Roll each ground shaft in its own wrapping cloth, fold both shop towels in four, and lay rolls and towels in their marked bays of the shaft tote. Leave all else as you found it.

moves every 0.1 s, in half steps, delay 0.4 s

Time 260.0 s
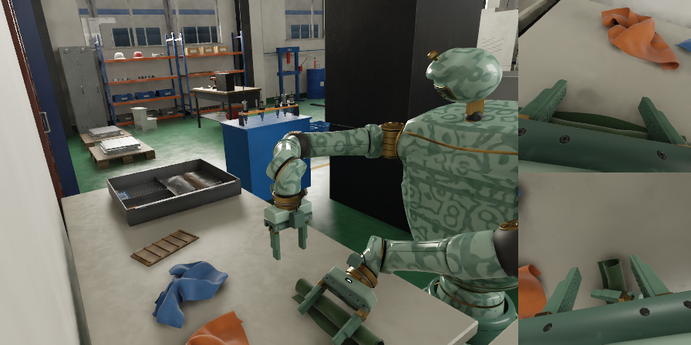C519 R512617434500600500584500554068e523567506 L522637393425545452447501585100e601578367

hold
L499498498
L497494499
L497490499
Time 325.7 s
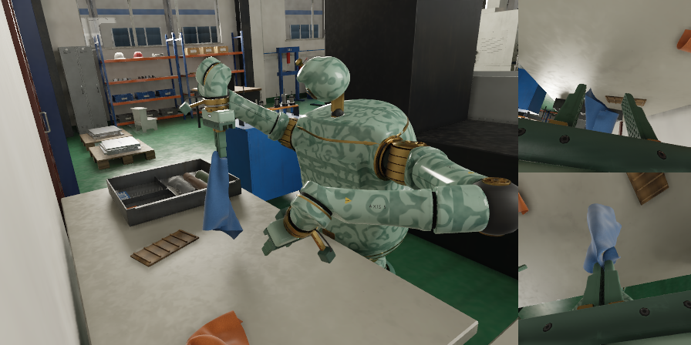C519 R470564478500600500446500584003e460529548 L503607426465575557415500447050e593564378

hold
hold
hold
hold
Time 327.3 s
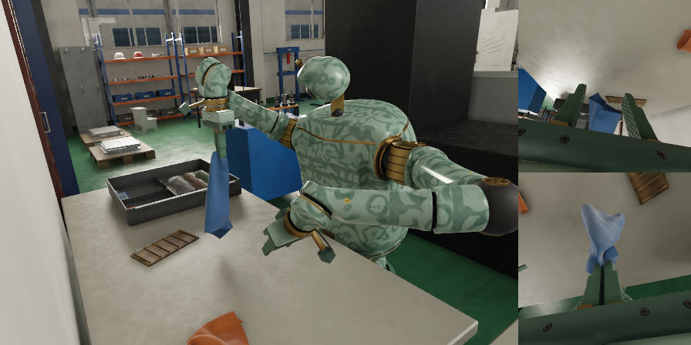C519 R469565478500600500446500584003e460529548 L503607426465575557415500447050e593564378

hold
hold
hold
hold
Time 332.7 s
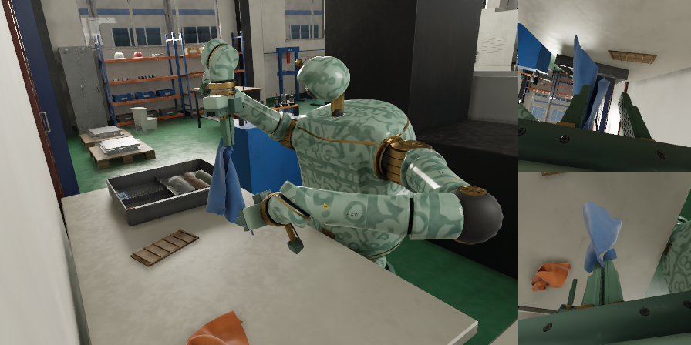C519 R476554468501600501557499582003e466525535 L487591435454548575415500447040e584568378

R504496499501510502500 L495494504503500501500e498512501
R502496499500506500500 Le498508501
hold
hold
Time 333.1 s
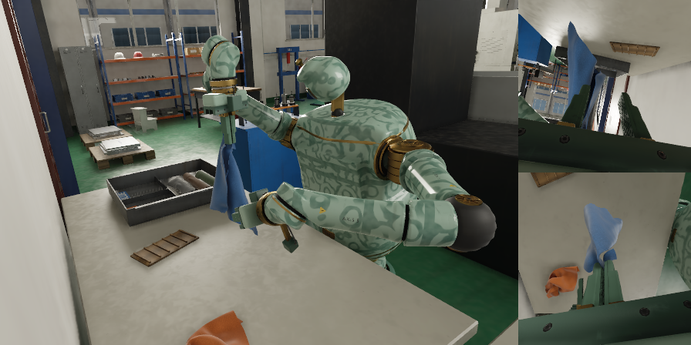C519 R477552467501600500571499571003e467525533 L485589436452543577415500447040e582571378

hold
hold
hold
hold
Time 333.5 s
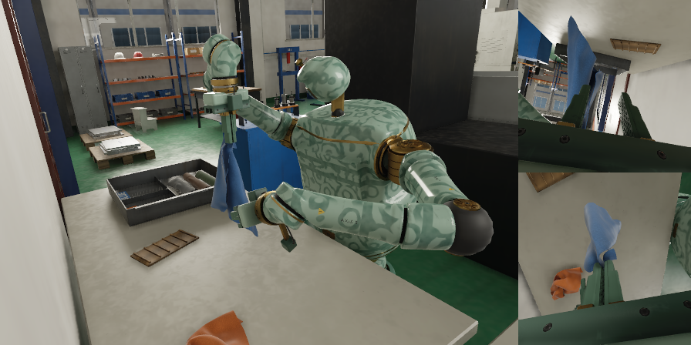C519 R478552467501600500574499567003e468525532 L484588436452542577415500447040e581573378

hold
hold
hold
hold
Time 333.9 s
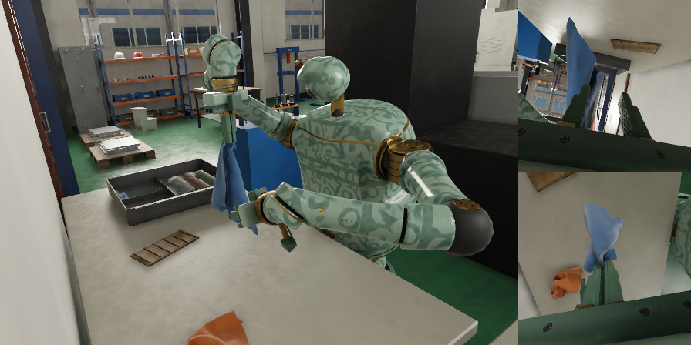C519 R478552467501600500574499567003e468525533 L484588436452542577415500447040e581573378

hold
hold
L498500507503500503490
L494504513506500504500e494520502
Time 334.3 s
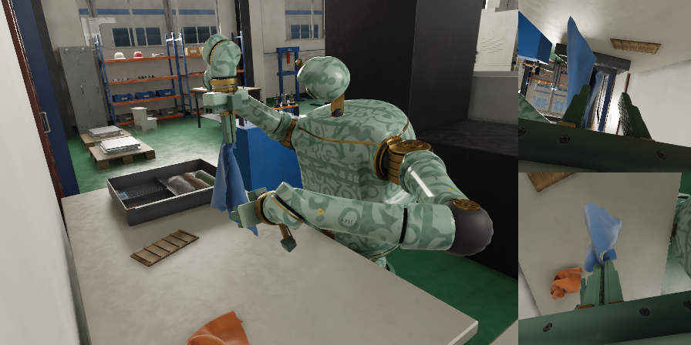C519 R478552467501600500574499567003e468525533 L484588436452542577415500447040e581573378

L491508521508500505500e491532504
L489510526509500507500e490542506
L487510528512500508500e488548509
L486512531514500509500e488546509
L486514531514500509500e487548511
L486512529514500509500e488552513
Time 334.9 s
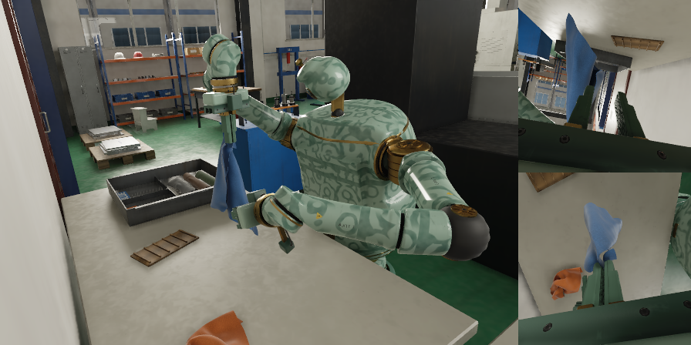C519 R478552467501600500574499567003e468525533 L483589439451538579415500447030e580576379

L487512528512500510500e489548515
L488512530512500508500e489544515
L489510528512498508500
L490510523511498506500
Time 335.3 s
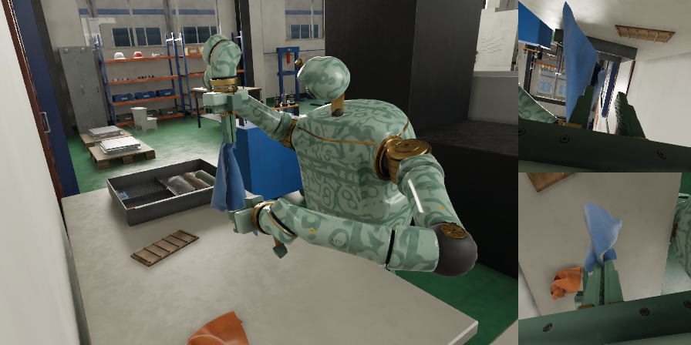C519 R478552467501600500574499567003e468525533 L480592445449527582415499448030e577586381

L492506518508500505500e493534516
L494504513506500504500e492530514
Le497518508
hold
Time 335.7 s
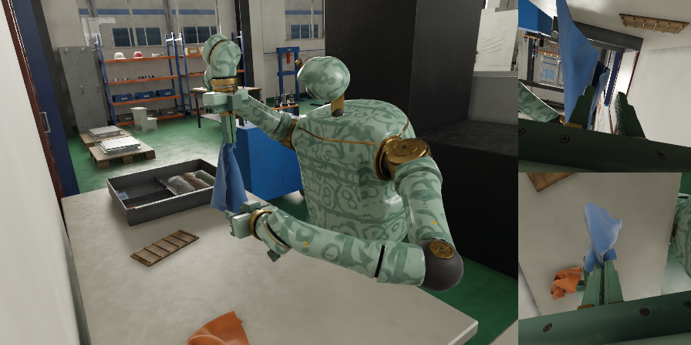C519 R478552467501600500574499567003e468525533 L477594451448517584415499447030e575595384

hold
hold
L498500505500500500494
L495500510
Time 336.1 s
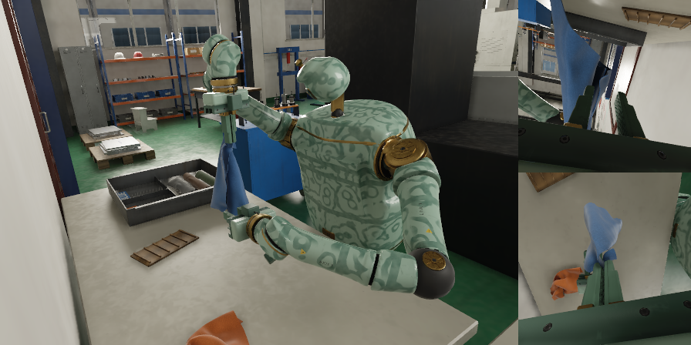C519 R478552467501600500574499567003e468525533 L476596453447511584415499447030e573601386

L491500516
L488500520
L487502522
L486502525501500497500
L486500525
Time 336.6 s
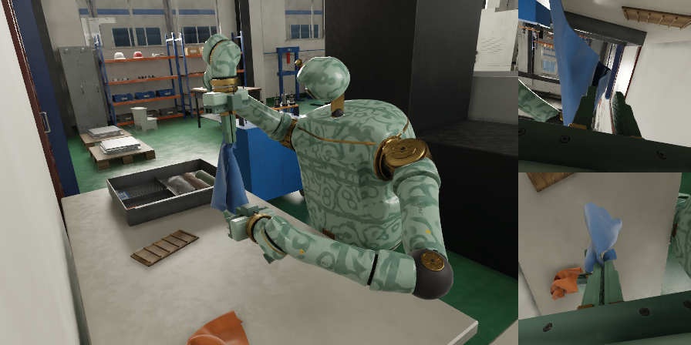C519 R478552467501600500574499567003e468525533 L475596454447511584415499447024e573601387

L488500524500500500500
L488500524
L486500525
L487500522
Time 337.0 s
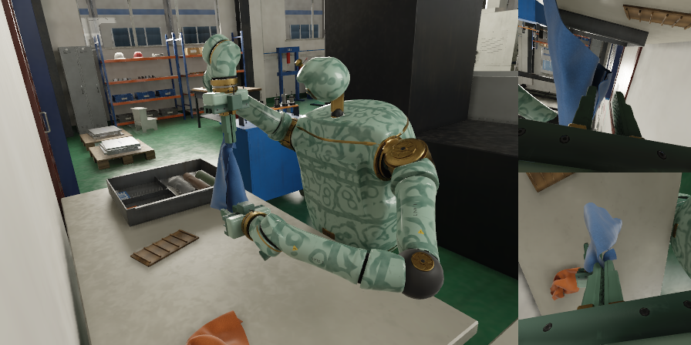C519 R478552467501600500574499567003e468525533 L472596459447511584415500447024e569602388

L489500517
L494498513
L495498510
hold
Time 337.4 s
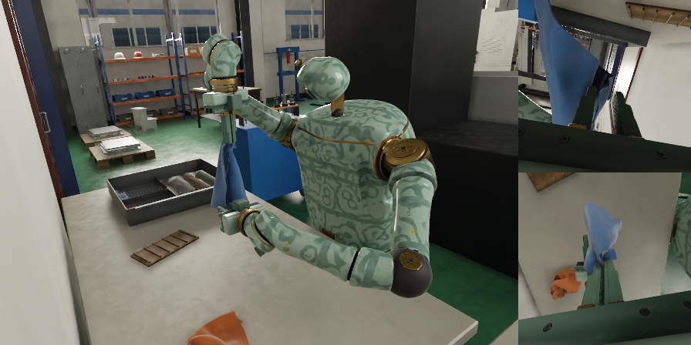C519 R478552467501600500574499567003e468525532 L469596464448511584415500447024e564602390

hold
hold
L501500502
L498500507
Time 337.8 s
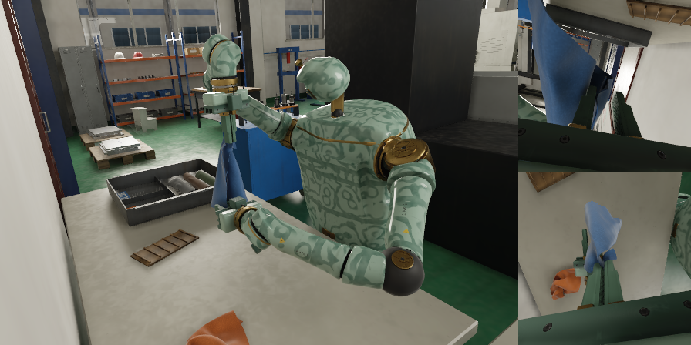C519 R478552467501600500574499567003e468525533 L467596467448511584415499447024e562602391

L495500510
L497500508e494492500
hold
hold
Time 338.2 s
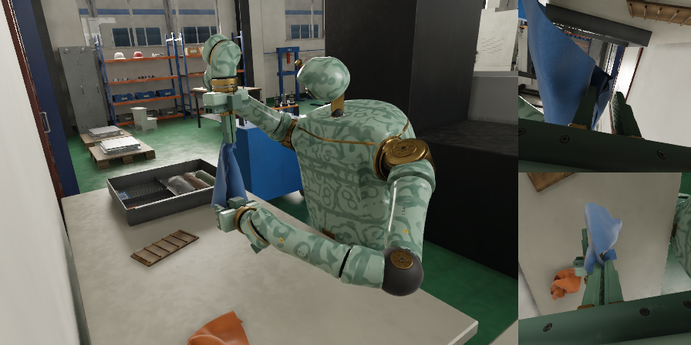C519 R478552467501600500574499567003e468525533 L467596467447511584415500447024e561602391

hold
L501498502500500500476
hold
hold
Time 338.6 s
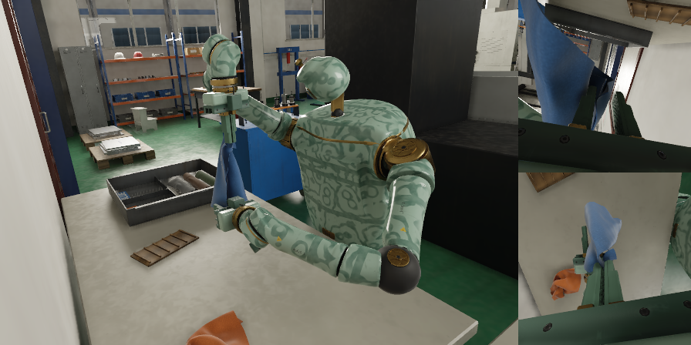C519 R478552467501600500574499567003e468525533 L466597468447511584415499447024e560601391

hold
hold
hold
hold
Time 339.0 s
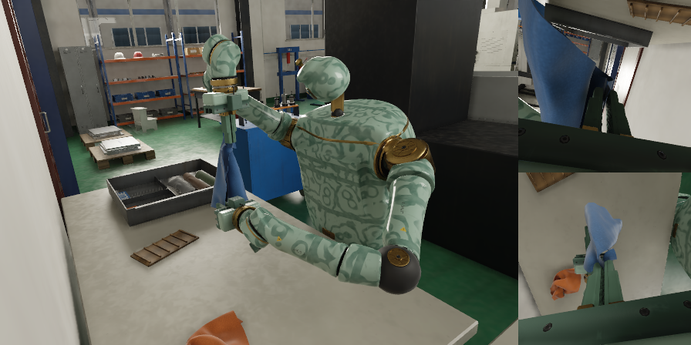C519 R478552467501600500574499567003e468525533 L466597468447511584415500447003e560601391

hold
hold
hold
R501500504500496500500 L507500495497500497500
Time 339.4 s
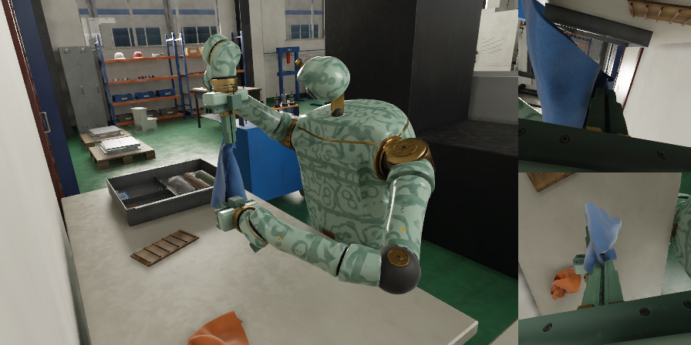C519 R478552467501600500574499567003e468525533 L466597468447511584415500447003e560601391

R500500506500492500500 L512500491492500495500
R502500510500488500500 L517500489486500492500
R501500513498484501500 L520500486484500491500
R499502515499480503500 L524500484483502489500
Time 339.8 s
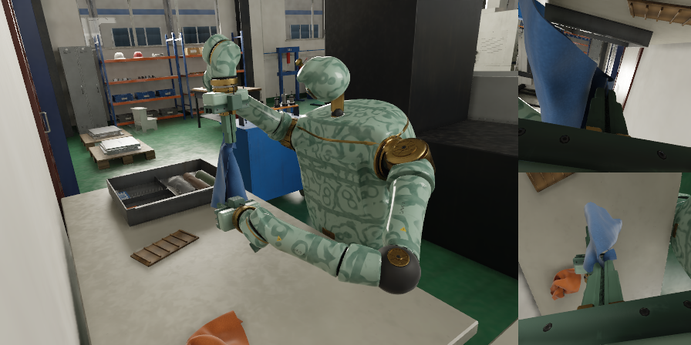C519 R478552467501600500574499567003e468525533 L466597468447511584415500447003e560601391

R498504518500478500500 L524500484480502488500
R500504517500478500500 L526498484480500486500
R498504518500478500500 L526496484480500486500
R500504517500478500500 L525494486480500488500
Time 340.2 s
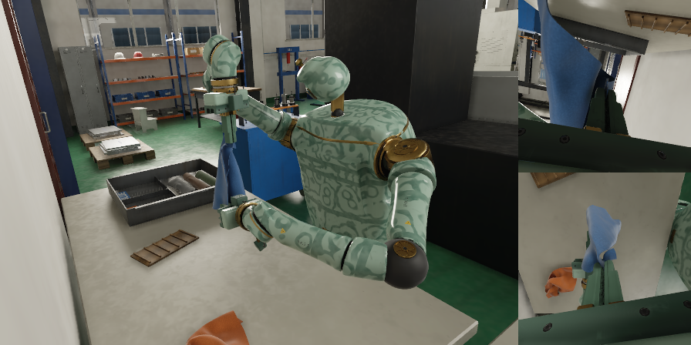C519 R478552468501600500568500574003e467525534 L469597466448521583415500447003e562595388

R498504516500478500500 L525494486480502488500
R498504516500478500500 L525492486480502486500
R500506517500478500500 L525490486480500486500
R500508517500478500500 L524490489480500486500
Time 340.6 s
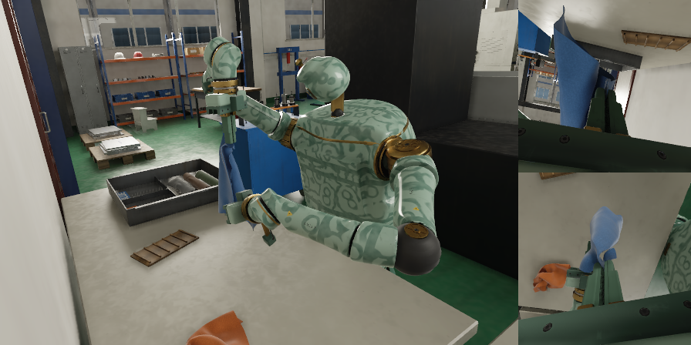C519 R477553472500600500555500583003e465525538 L475597462451536579415500447003e565584384

R498508518501478502500 L524490489480500488500
R498508518501478502500 L522488490480500488500
R500508517500478500500 L522488490480500486500e497446503
R500508517500478500500 L522486490480502486500
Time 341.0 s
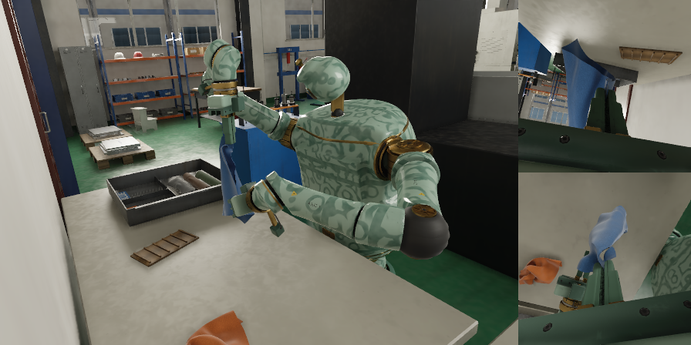C519 R477555475500600500541500591003e464526541 L479595459455551573415500448003e566575382

R498510518500478500500 L520486490480502486500
R498510516502478499500 L521486492480500486500
R499510515502478499500 L519484493480500488500
R499510515500478500500 L519482495480500488500
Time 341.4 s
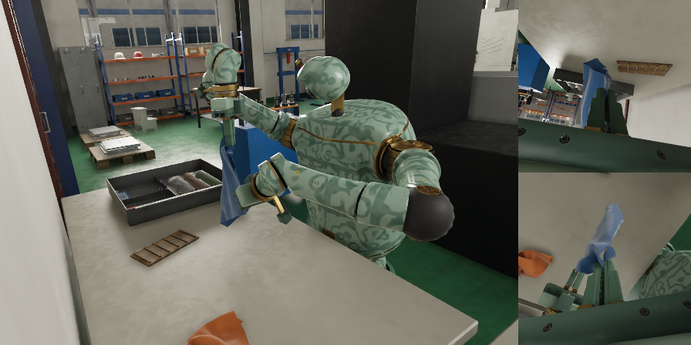C519 R476557478500600500526500597003e462527545 L484593457460565565415500447003e567565382

R500510517500478500500 L519482495480500486500
R498512518500478500500 L518482497480500486500
R500512517500478500500 L518480497480502488500
R500512517500478500500 L517480500480500488500
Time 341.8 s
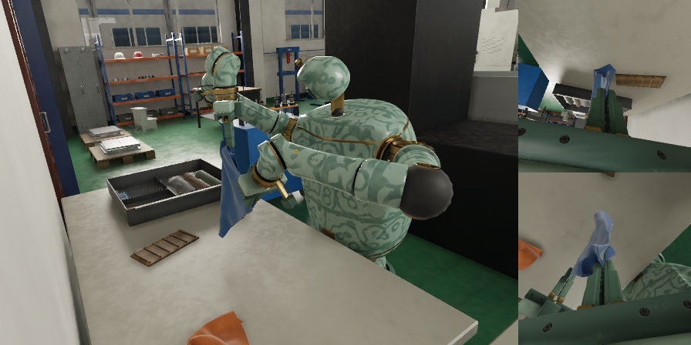C519 R476559482500600500510500600003e461528548 L488590455467577555415500448003e566556383

R499512515500478500500 L515478501480500486500
R498512516500478500500 L514478503480500486500
R498512516500478500500 L514476503480500486500
R500514517500478500500 L513476501480500488500
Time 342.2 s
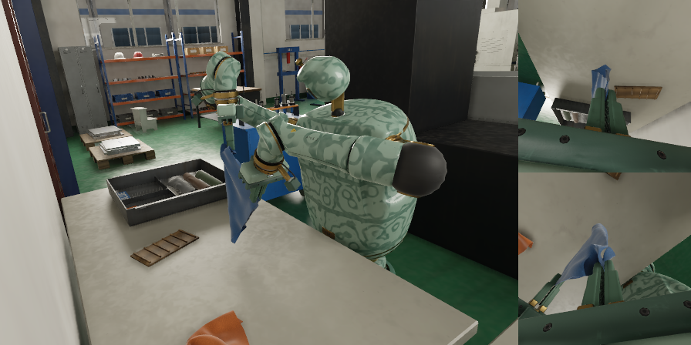C519 R476562485500600500494500600003e459530552 L492587454474587543415500448003e563547386

R500514517500478500500 L513476501479500489500
R498514518500480500500 L512476504480500488500
R498514518500478500500 L511474506480500486500
R500514517500478500500 L510474509480500486500
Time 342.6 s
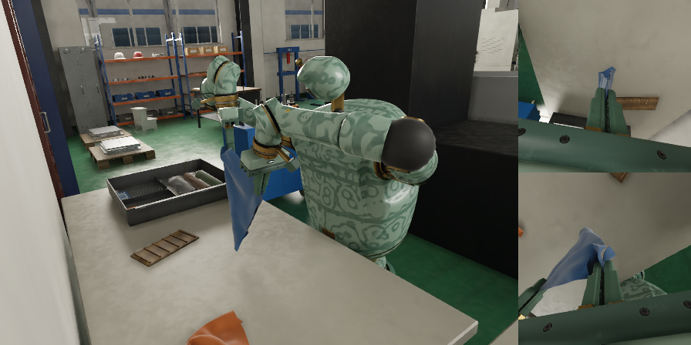C519 R475564488500600500478500598003e458531555 L495582454483594530415501448003e560538391

R499514515500478500500 L511474511480502488500
R499514513500480500500 L509476512483500489500
R501512513500484500500 L506480510486500491500
R502508510500488500500 L503486507489500494500
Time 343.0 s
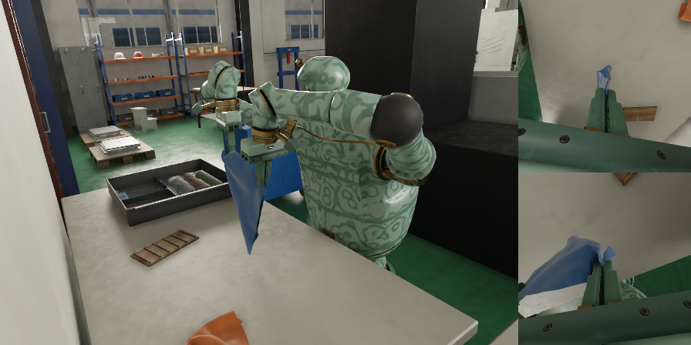C519 R475568492500600500463500593003e457533559 L497577455491598516415501447003e557528398

R500506506500492500500 L502490506492500495500e486498514
R500502504500496500500 L501494502495500498500e489506504
R501500502 L501498502e494506500
hold
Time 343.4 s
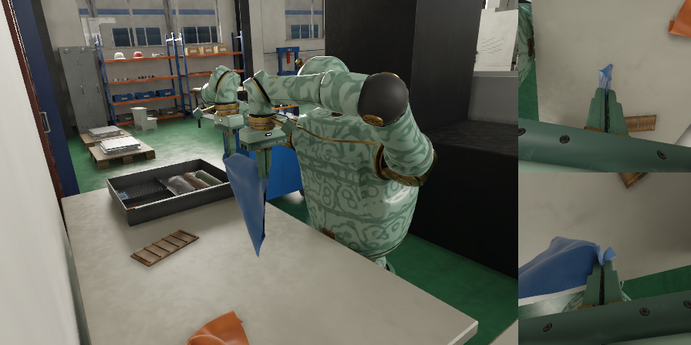C519 R475571495500600500450500587003e456535562 L499572457499600503415501448003e554520407

L503498501
hold
hold
hold
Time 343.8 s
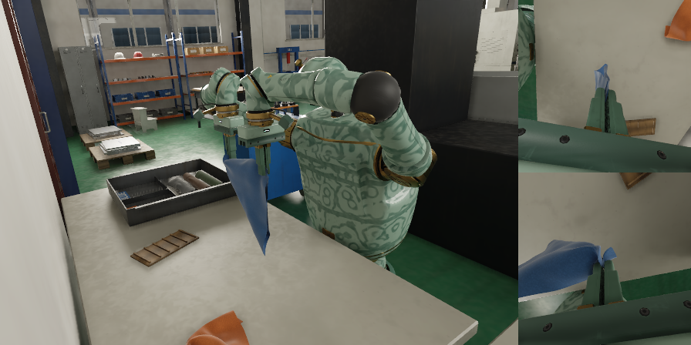C519 R475572496500600500446500584003e456536563 L498571457501600499415501447003e552520409

hold
hold
hold
hold
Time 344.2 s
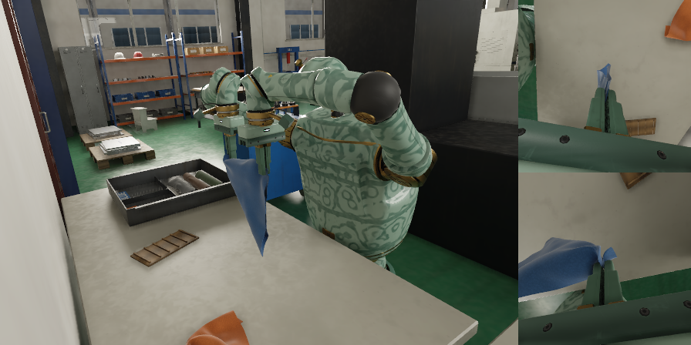C519 R475572496500600500447500585003e456536563 L499571457501600499415500448003e552520409

hold
hold
hold
R501496497500504500500 L499504498503500503500
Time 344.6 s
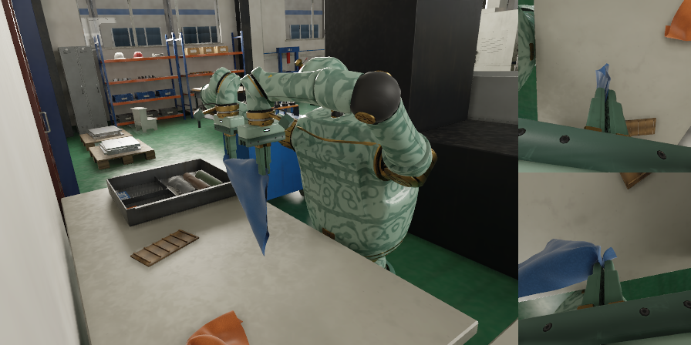C519 R475572496500600500447500585003e456536563 L499571457501600499415500448003e552520409

R502492495500508500500 L499510496508500505500
R502486493501514502500 L497516493514500509500
R503484490501520502500 L497520493517500511500
R503482490500522500500 L493522494520500514500
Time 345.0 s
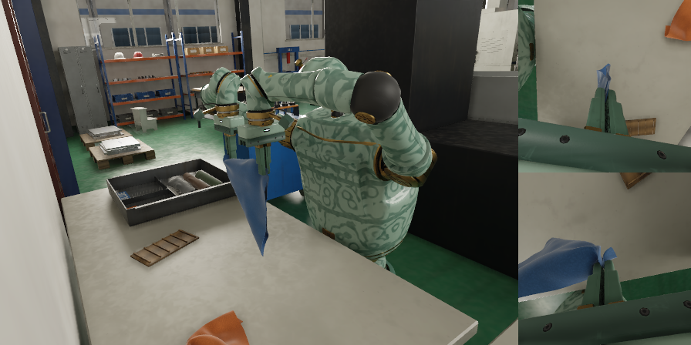C519 R475572495500600500447500585003e456536563 L499571457501600499415500448003e552520409

R503482490498522501500 L492524497522500513500
R502482489498524501500 L489524498523500515500
R504482488500526500500 L489524500523500515500
R504482488500524500500 L488524502523500515500
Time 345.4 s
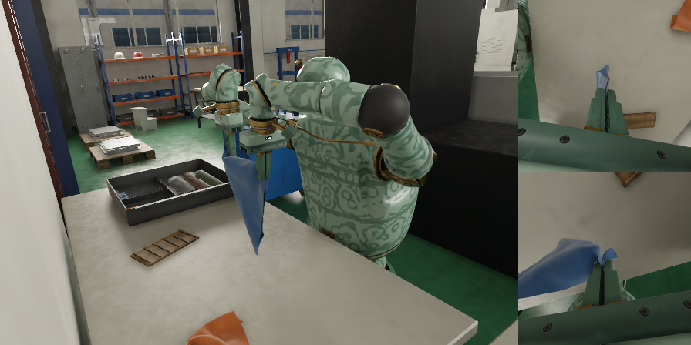C519 R475569494500600500457500590003e457534561 L498575456494599510415500448003e554526402

R505482490500524500500 L487524505523500515500
R503484490500524500500 L485524506522500513500
R502484489500526500500 L485522506522500513500
R504484488500526500500 L485522506523500515500
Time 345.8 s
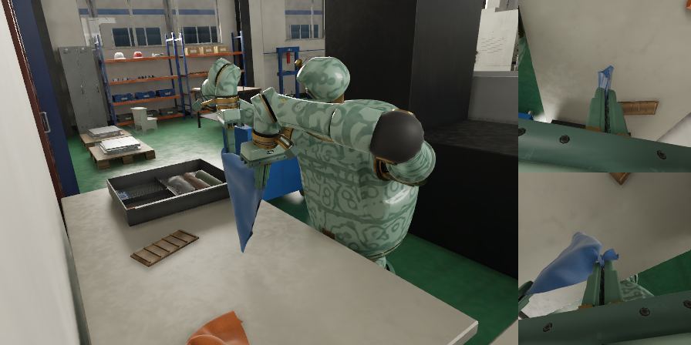C519 R475565491500600500474500596003e458533559 L495580456484595526415500448003e557536394

R504484488500526500500 L484520508523500515500
R505484490500524500500 L483518511523498515500
R503484490500524500500 L482518514523498515500
R503486490500524500500 L480518514521500516500
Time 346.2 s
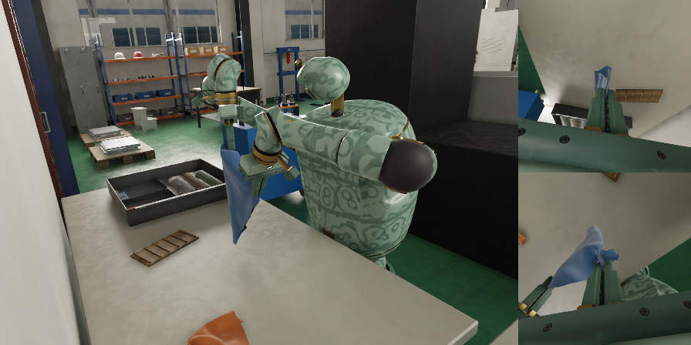C519 R475562489500600500492500600003e459530556 L492585457476588541415500448003e559547388

R502486489500526500500 L480516514521500516500
R502486489498526501500 L480516516523500515500
R505488490498524501500 L479514519523500515500
R505488490500524500500 L477512519523500515500
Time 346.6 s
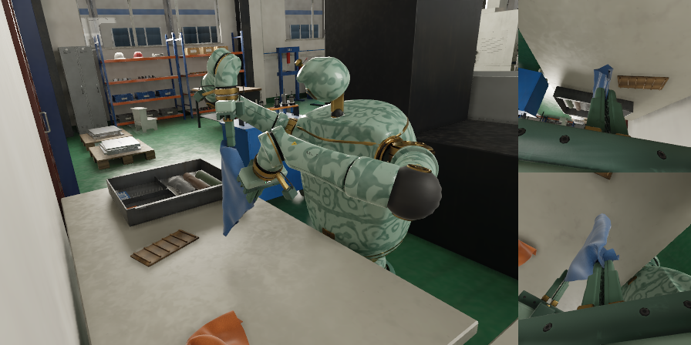C519 R476559486500600500509500600003e460529553 L488589459467577554415500447003e562558384

R504488488500524500500 L477510519523500515500e501544502
R504488488500526500500 L476510520523500515500
R505490490501526502500 L476510520523500515500
R503490490500524500500 L474508523523498515500
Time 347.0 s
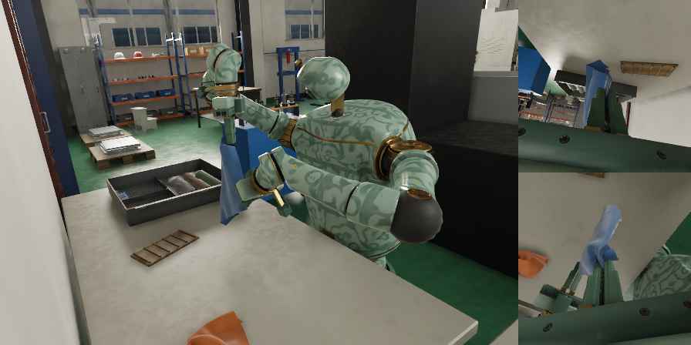C519 R476556484500600499527501596003e461527551 L483593462460564566415500448003e563569383

R502492489500524500500 L474506523523498515500
R502492489500524500500 L473504523523500515500
R504492488500526500500 L473504523523500515500
R502492489498526501500e501504485 L473502525523500515500
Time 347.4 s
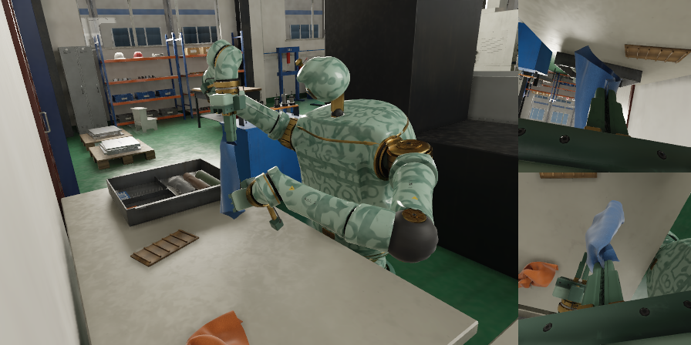C519 R477554481499600500545500589003e463526547 L478595466454548575415500448003e562579384

R503494490498524501500 L473500525520498514500
R503496492500520500500 L477498524520500512500
R503496492500518500500 L480498521517500511500
R502496493500514500500 L484498515514500509500
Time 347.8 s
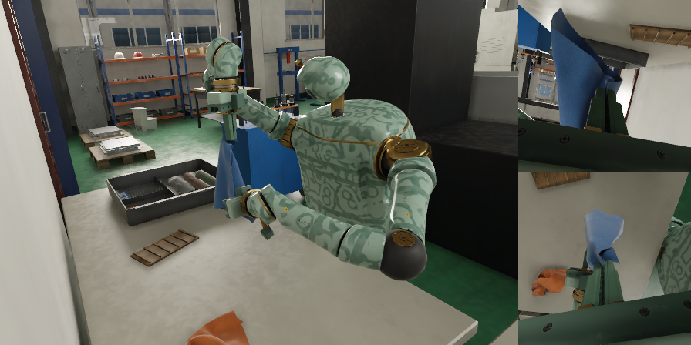C519 R477552479500600500560500580003e464525545 L472596471450530581415500448003e560590387

R502498495500510500500 L489498511509498507500
R502500499500506500500
hold
R501498502
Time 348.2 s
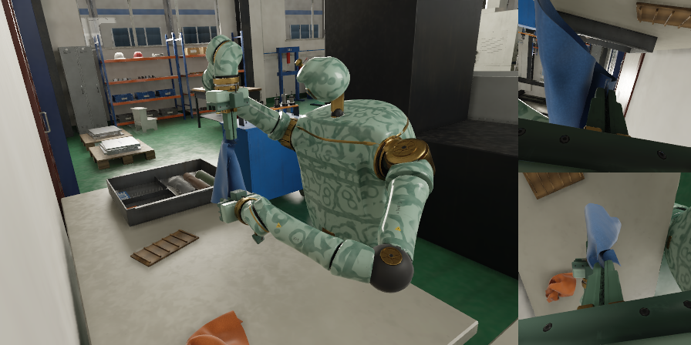C519 R477552477499600500571501570003e464525542 L467596476448515584415500448003e557601393

hold
L500498500500500500514
L501498502500500500513
hold
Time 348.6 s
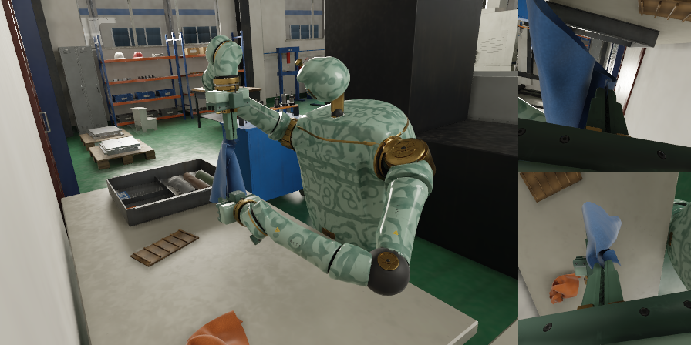C519 R477552477500600500574501568003e464526542 L466596477447511584415499447003e557605395

hold
hold
hold
hold
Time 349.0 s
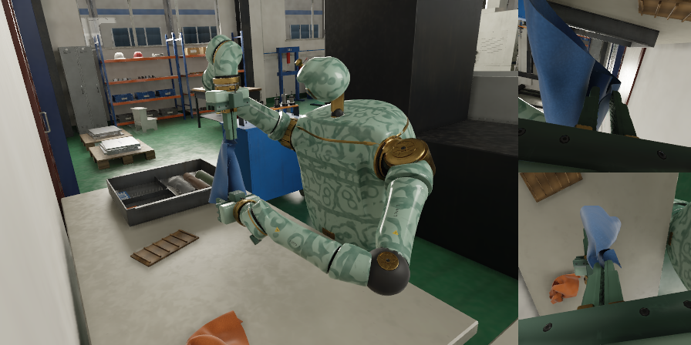C519 R477552477500600500574501568003e464525542 L466596477447511584415499447016e557605395

hold
hold
hold
hold
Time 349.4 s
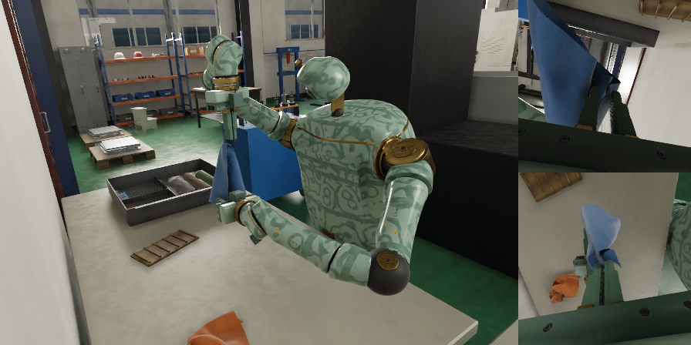C519 R477552477500600500574501568003e464525542 L466596477447511584415499447016e557605395

hold
L502500499503500503500
L503502497508502505500
L505502496510502505500
L505500496508500505500
L505500496509500507500
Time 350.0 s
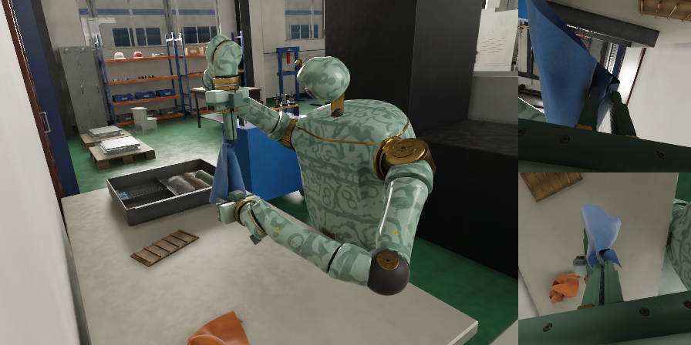C519 R477552477500600500574501568003e464525542 L466596477447511584415499447016e557605395

L503500497509500507500
L502500499
L502500499503500501500
hold
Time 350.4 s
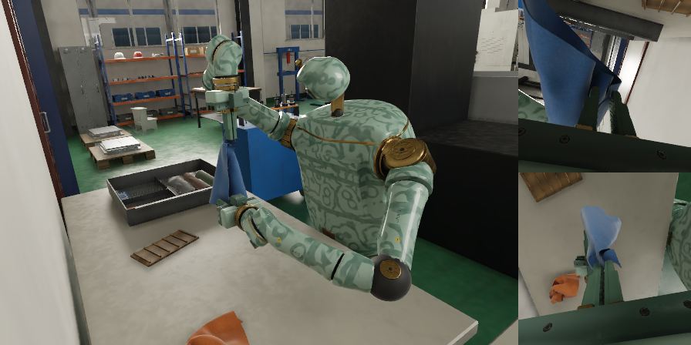C519 R477552477500600500574501568003e464525542 L467597476447504585415499447016e559610397

hold
hold
L501500502500500500492
L501498502500500500492
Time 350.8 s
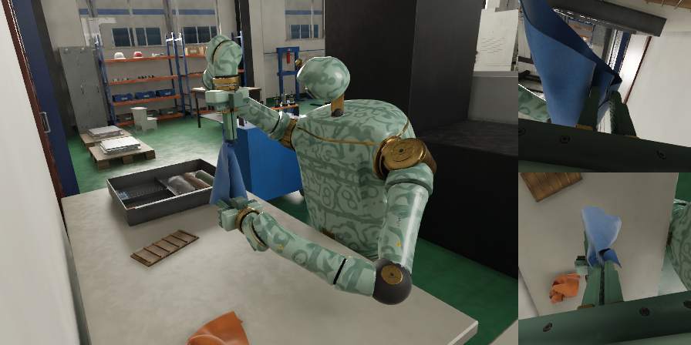C519 R477552477500600500574501568003e464525542 L467597475448499585415499448016e560614400

L501498502500500500495
hold
hold
L502500499
hold
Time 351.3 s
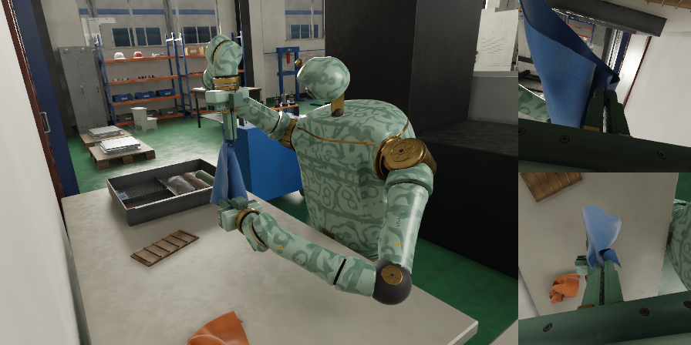C519 R477552477500600500574501568003e464525542 L467597475448499585415500448005e561615400

hold
hold
hold
L506498493
L511496485
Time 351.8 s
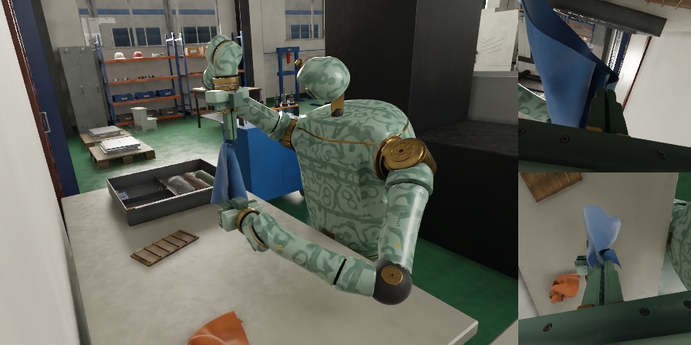C519 R477552477500600500574501568003e464525542 L467597475448499585415499448003e561615400

L514496482
L512494482
L512496482e514490486
L512496482e517490487
L512496482e517494489
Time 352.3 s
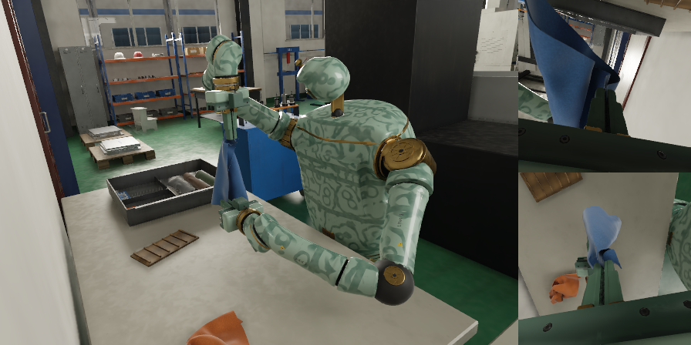C519 R477552477500600500574501568003e464525542 L468597474448499585415500448003e562615399

L512496482e514498492
Le509500496
L503498497
hold
